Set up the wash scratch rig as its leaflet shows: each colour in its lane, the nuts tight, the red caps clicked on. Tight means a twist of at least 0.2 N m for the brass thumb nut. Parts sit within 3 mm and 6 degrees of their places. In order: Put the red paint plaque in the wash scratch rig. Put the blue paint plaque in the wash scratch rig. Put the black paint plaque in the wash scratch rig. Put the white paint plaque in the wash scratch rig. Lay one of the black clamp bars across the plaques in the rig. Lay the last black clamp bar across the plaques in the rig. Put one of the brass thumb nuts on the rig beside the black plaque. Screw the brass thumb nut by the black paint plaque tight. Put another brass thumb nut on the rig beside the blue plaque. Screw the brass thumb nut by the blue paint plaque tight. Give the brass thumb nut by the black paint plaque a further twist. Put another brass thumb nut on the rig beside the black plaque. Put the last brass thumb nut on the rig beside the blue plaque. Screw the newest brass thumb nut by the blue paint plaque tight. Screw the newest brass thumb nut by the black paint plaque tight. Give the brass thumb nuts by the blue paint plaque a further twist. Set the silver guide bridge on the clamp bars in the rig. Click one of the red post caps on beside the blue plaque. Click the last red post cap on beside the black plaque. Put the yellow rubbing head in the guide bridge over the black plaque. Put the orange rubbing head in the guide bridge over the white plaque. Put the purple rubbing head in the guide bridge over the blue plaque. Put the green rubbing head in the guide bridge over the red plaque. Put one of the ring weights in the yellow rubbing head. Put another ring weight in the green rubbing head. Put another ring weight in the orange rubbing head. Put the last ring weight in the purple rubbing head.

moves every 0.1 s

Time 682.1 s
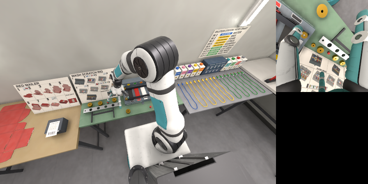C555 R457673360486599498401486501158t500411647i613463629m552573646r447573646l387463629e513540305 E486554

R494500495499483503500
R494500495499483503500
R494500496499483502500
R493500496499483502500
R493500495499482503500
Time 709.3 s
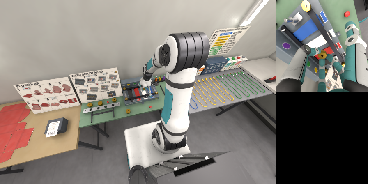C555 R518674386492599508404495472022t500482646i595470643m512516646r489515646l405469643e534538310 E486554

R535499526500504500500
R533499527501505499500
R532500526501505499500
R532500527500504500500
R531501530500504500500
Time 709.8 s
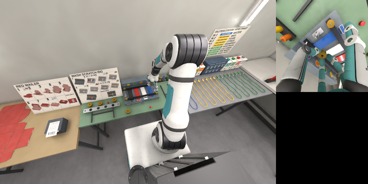C555 R535674401493599508402495480022t500482646i592470644m512516646r489515646l405469643e540543320 E486554

R523507532501504500500
R513515532
R504519523500501499500
R500520511
R499516502
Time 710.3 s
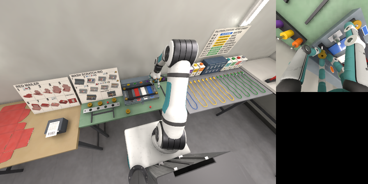C555 R541683414494599508401495484022t500482646i592470644m512516646r489515646l405469643e542553332 E486554

R501510498
R501505498
hold
hold
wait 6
R500499500
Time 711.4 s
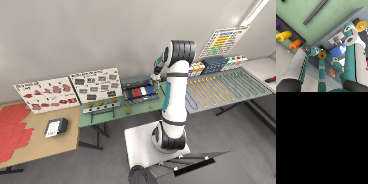C555 R542686414494599509401495484022t500482646i592470644m512516646r489515646l405469643e542554334 E486554

hold
R499500501
R499501502
R500501502
R500500501
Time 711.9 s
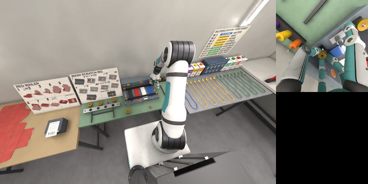C555 R541686415494599509401495484022t500482646i592470644m512516646r489515646l405469643e542555334 E486554

hold
hold
R500499499i499500500m492492495r506495497
hold
hold
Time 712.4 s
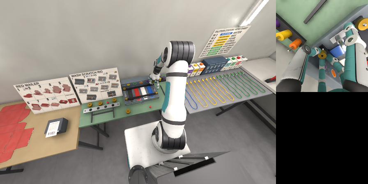C555 R541686416494599509401495484022t500482646i591470644m511516646r489516646l405469643e542555335 E486554

Ri498501501
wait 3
R500499498
R500500498
R500501499
R500502500
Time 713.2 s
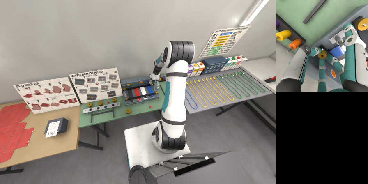C555 R541687415494599509401495484022t500482646i590471645m511516647r489516646l405469643e542555335 E486554

R501501500
R501501499
R501502499
hold
R500501500
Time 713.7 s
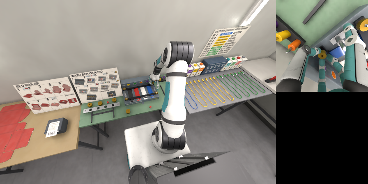C555 R541688415494599509401495484022t500482646i590471645m511516647r489516646l405469643e542556335 E486554

R500501499
R501502499m493490494
R500502500
R500501500
R500501499
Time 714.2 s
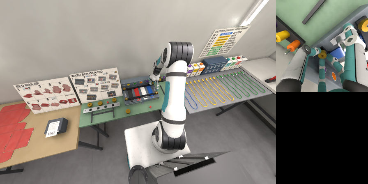C555 R541690416494599509401495484022t500482646i590471645m512516647r489516646l405469643e542557336 E486554

R500502499
hold
R500501500
R500499499
hold
hold
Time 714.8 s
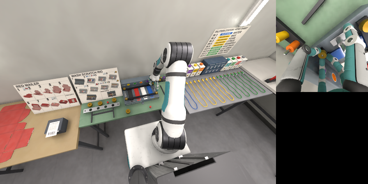C555 R541690415494599509401495484022t500481646i590471645m512516647r489516646l405469643e542557336 E486554

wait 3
Rt501507497m494494496r504496497l497499498
R500499500t500502499m498498499r501499499l499500499
Rt500499500m500501500r500501500l499500500
Rm500501500r500501500
Rt500499500m500501500r499501500
Rm500501500r499501500
Rt500499500i504499498l497499498
Rr499501500l497499498
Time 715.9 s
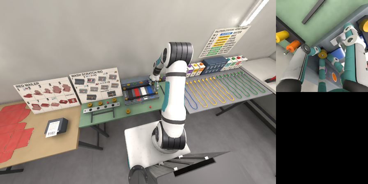C555 R541690416494599509401495484027t500479646i591470645m514518647r488517646l403469642e542557337 E486554

Rm500500499
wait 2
R501498499
R501493499
R501487498
R501480497
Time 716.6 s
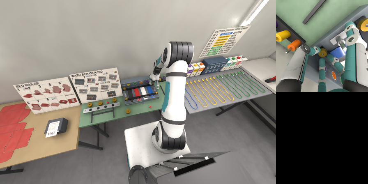C555 R541688415494599509401495484028t500479646i593470643m514518646r488518646l401468641e542556335 E486554

R501476495i509497494l494498495
R500475488t500499500i513496492l491497493
R499476480i513496491r499500500l491497493
R497478475i511496491l491497492
R497481475i505498495l493498494
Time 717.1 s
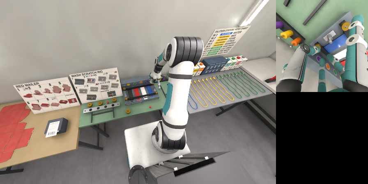C555 R540675408494599509401495484028t500478646i606466635m514518646r487518646l392465634e542547325 E486554

R498488484i508497493
hold
Rl499499499
hold
R500499498500499501500t500498500i501500498m501502500r499502500
